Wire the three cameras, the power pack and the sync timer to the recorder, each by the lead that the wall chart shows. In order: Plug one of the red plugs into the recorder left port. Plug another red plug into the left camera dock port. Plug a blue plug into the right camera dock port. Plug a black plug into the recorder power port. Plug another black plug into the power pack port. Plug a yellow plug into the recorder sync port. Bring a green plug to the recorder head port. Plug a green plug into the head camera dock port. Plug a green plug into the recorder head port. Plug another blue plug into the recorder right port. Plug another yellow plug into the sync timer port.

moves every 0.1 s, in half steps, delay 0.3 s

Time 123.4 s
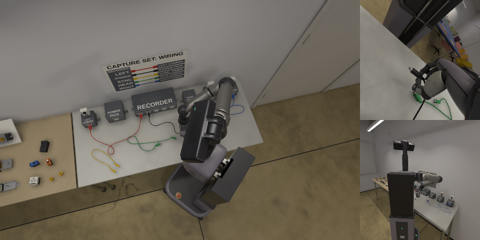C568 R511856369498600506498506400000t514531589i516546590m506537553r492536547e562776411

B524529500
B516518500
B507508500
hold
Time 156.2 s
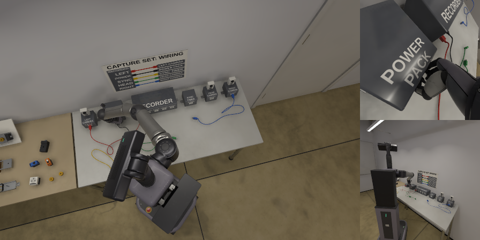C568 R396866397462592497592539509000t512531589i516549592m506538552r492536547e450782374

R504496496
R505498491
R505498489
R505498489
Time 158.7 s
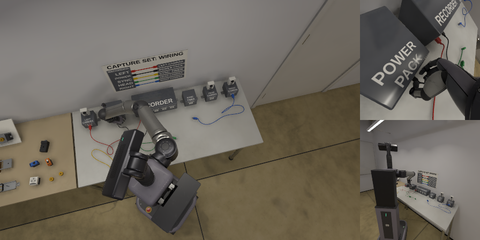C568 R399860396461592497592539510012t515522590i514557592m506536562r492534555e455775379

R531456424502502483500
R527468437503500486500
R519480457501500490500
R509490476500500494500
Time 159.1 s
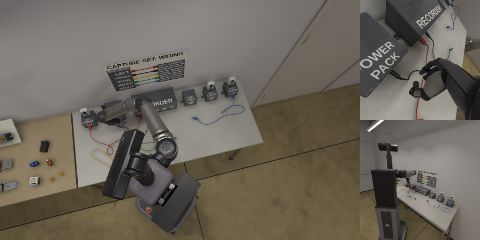C568 R404851385469595499595531510012t515522590i514557592m506536562r492534555e458769381

hold
hold
hold
R495496482499516499500
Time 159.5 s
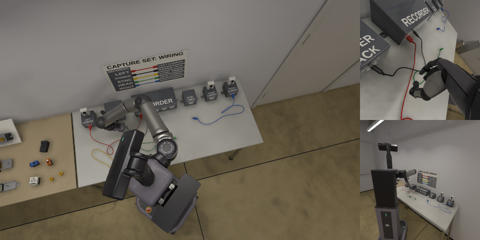C568 R408847378474597499596526510012t515522590i514557592m506536562r492534555e457767381

R494494463498532496500
R489496445498552493500
R489500437498564493500
R486502434497570492500
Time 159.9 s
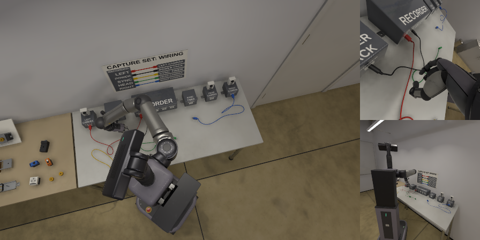C568 R407847376475597501597525502012t515522590i514557592m506536562r492534555e456768380

R484504435496572493500
R486506439496574493500
R487510441494574494500
R490512444494574494500
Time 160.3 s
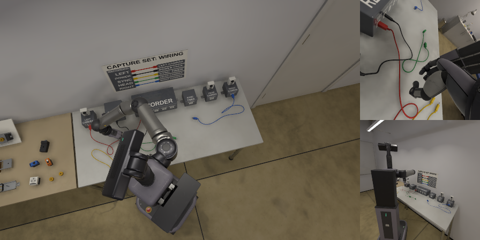C568 R406848365482598508591520463012t515522590i514557592m506536562r492534555e452771378

R490514444491574495500
R490514444491574497500
R486512445491574497500
R487514447493574499500
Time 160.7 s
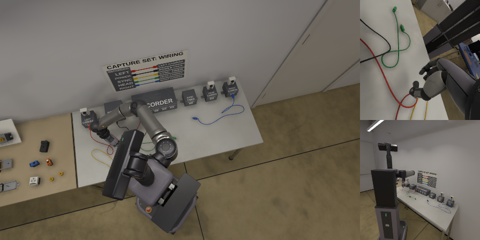C568 R406850355490599511566515426012t515522590i514557592m506536562r492534555e452775377

R488516449492574500500
R489520448492574500500
R490522446492574500500
R490526446493574502500e529516511
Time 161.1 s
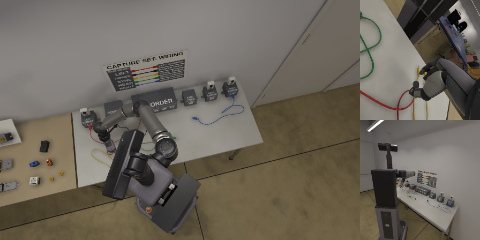C568 R405853345496599510526511404012t515522590i514557592m506536562r492534555e455777379

R493530446494574503500e529512511
R493534446497572503500e514508505
R493538446499568504500
R492540454499552504500
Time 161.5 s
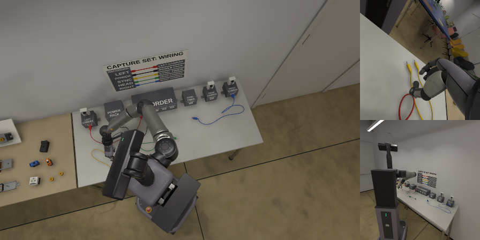C568 R404858334499600507481507402012t515522590i514557592m506536562r492534555e460780381

R493536461497534503500
R495526476499518501500
hold
hold
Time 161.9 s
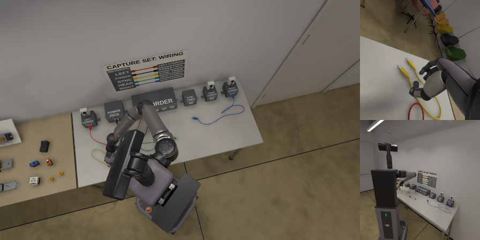C568 R403865325500600506449505414012t515522590i514557592m506536562r492534555e457780380

hold
hold
R510512493t500502500i500498500
R517526488t500508497i501493497m500500499r500500498
R518538487t500503499i500498499m500501500r499500500
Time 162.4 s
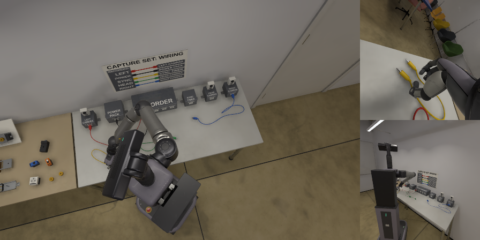C568 R403867324500600506446505416012t515522590i514557592m506536562r492534555e456780379

R511540491t500508497i501493497m500500499r500500499
R506534494t500498501i500500501m500500501r500500501
R503524497t501503499i501495499m500500499r500500499
R500512497t500496502i499503502m500500501r500500501
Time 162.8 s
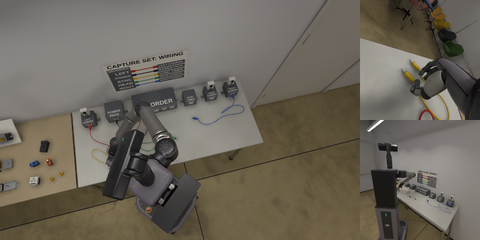C568 R406871322500600506447505416005t515527589i515553590m506537561r491534555e455783378

hold
Ri499504502
hold
hold
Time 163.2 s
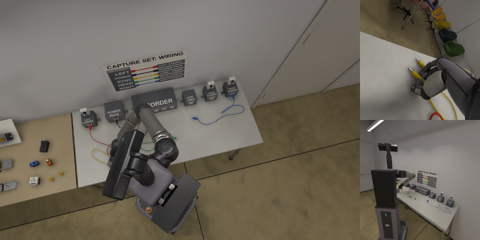C568 R406875322500600506447505416004t515527589i515551590m506536562r491534555e455785377

Ri500502501
Rt500505500i500496501
hold
R501500499i500495500
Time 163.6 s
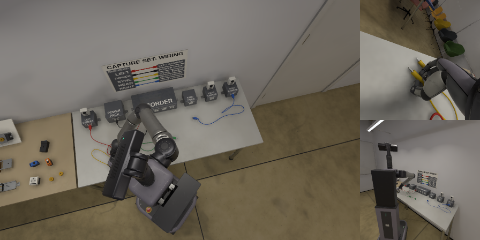C568 R406875322500600506447505416007t515525590i515553591m506536562r491534556e455785377

Rt500499499i500499499
R501500499t501507496i502492495m500500498r500500498
Rt502514492i503486492m500500497
R499496499t502517490i503485490r500500497
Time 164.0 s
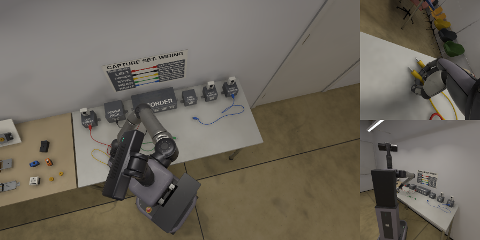C568 R406875322500600506447505416002t514528591i515550592m506536562r491534556e455785377

R497492497t502516491m500500497
R497480497t502517491i503484491r500500498
R499458499m500500497r500500498
R500436500t503516491i503484490r500500498
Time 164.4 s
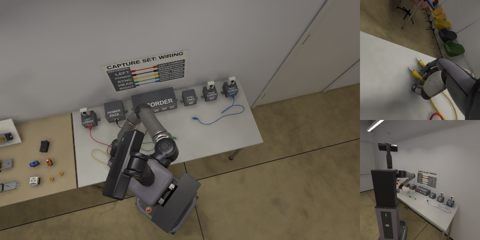C568 R406875322500600506447505416000t514530589i516548590m506536559r491534553e455785377

R499418501
R500416500m500500497r500501498
R501428499
R503450497
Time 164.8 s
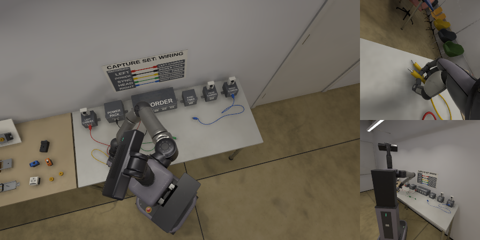C568 R406867322500600506446505416000t514530589i516548591m506536556r491534551e455777379

R503474497m500501499r500501498
hold
R499496499
R499498499
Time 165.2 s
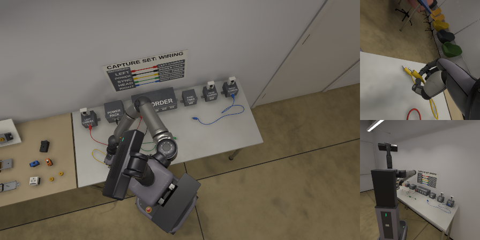C568 R406856322500600506447505416000t514530589i515548591m506536554r491535549e457770381

hold
R501498499
R514492511500490500500
R532482528501476499500
R553476548503458497500
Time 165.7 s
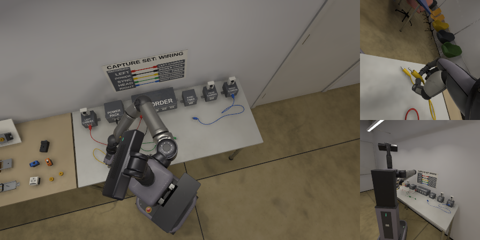C568 R406855322500600506447505416000t514530589i515548591m506537553r491536547e457769381

R568474562507444496500
R575480566511436494500
R576484565515430495500
R576490562518430495500
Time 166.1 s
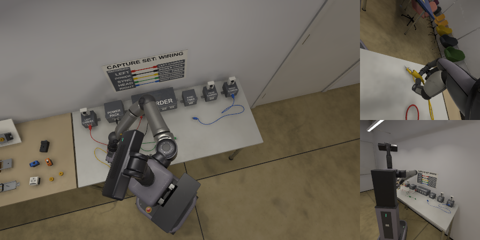C568 R412852329500600507461506408000t514530589i515548591m506537553r491536547e467771385

R575492561520428497500
R575496561523428499500
R575500561523428502500
R575504561523430505500
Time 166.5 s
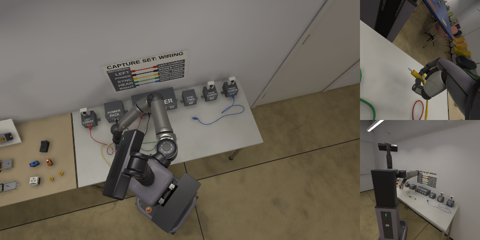C568 R425850342497599515501515401000t514530589i515548591m506537553r491536547e475769387

R576508559521430507500
R575512558521428509500
R575516555521428512500
R571518554519428515500t504516492i504484488r500501500
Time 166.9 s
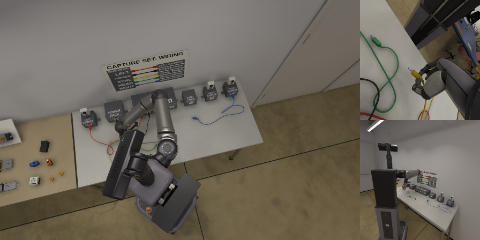C568 R437849354486596524541528413000t514530589i515548591m506537553r491536547e482765388

R569520555517430517500e592508494
R568518559516430518500
R566518564515430519500
R568520565512430522500
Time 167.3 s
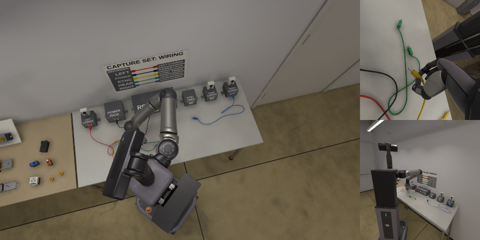C568 R448852365467591524570541442000t515530589i515548591m506537553r491536547e495764388

R568526565508432524500
R568530568506434525500
R565532571505436524500
R557530565503450520500
